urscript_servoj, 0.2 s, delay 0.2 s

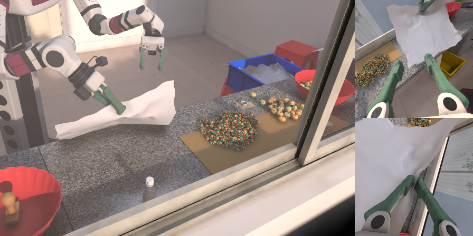R joints 16 47 103 49 -69 -48, 549 -403 933, 69 15 -71, 67 -50 54, 1. L joints 35 -11 85 49 -80 -53, 542 -68 920, 24 -88 -41, -96 -26 0, 50. Torso joints 743. Camera 845 -1125 1433, -15 82 -56, 97 23 8
servoj([0.2825, 0.8192, 1.7936, 0.8544, -1.2089, -0.8354]) # right
rq_move(251) # right
servoj([0.6101, -0.1859, 1.4816, 0.8499, -1.3879, -0.9178]) # left
rq_move(128) # left
set_torso([0.743])

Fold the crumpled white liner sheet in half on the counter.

servoj([0.3277, 0.9149, 1.8547, 0.9281, -1.2701, -0.7550]) # right
rq_move(254) # right
servoj([0.6098, -0.1878, 1.4952, 0.8458, -1.3966, -0.9078]) # left
set_torso([0.701])
